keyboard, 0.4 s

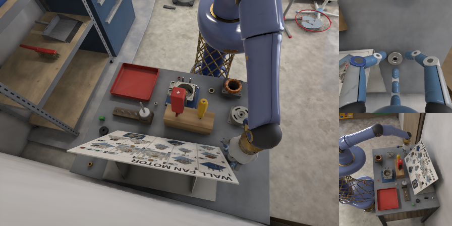R 207 661 136, 0 100 0, 71 0 -71, 48, tips 0 -32 146, 27 16 146, -28 16 147. Base. Camera 688, -4 90 43, 100 5 0

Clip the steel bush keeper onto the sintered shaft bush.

> f8
